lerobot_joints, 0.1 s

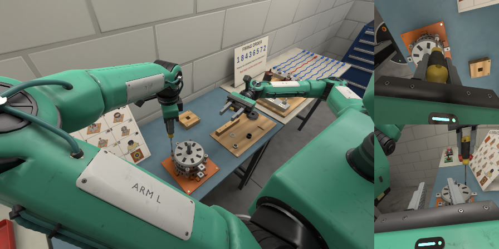R joints 67 58 -75 121 -20 41 96, 435 -63 238, -21 98 -5, 98 21 0, 42. L joints 136 34 -127 113 -58 71 129, 505 161 244, 0 0 -100, 93 -37 0, 31. Torso joints 637. Base. Camera 112 369 700, 57 -41 -71, -58 -82 1
{"right_j1.pos": 66.8, "right_j2.pos": 58.4, "right_j3.pos": -75.3, "right_j4.pos": 121.3, "right_j5.pos": -19.7, "right_j6.pos": 41.4, "right_j7.pos": 96.2, "right_grip.pos": 39, "left_j1.pos": 135.8, "left_j2.pos": 34.2, "left_j3.pos": -127.2, "left_j4.pos": 113.2, "left_j5.pos": -57.7, "left_j6.pos": 71.0, "left_j7.pos": 129.2, "left_grip.pos": 29, "t1.pos": 637.3, "forward.pos": 0.0, "left.pos": 0.0, "turn_left.pos": 0.0}

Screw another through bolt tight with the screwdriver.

{"right_j1.pos": 66.9, "right_j2.pos": 58.4, "right_j3.pos": -75.3, "right_j4.pos": 121.3, "right_j5.pos": -19.7, "right_j6.pos": 41.4, "right_j7.pos": 96.2, "right_grip.pos": 39, "left_j1.pos": 135.7, "left_j2.pos": 34.1, "left_j3.pos": -127.2, "left_j4.pos": 113.3, "left_j5.pos": -57.9, "left_j6.pos": 70.9, "left_j7.pos": 129.2, "left_grip.pos": 0, "t1.pos": 637.4, "forward.pos": 0.0, "left.pos": -0.1, "turn_left.pos": 0.0}
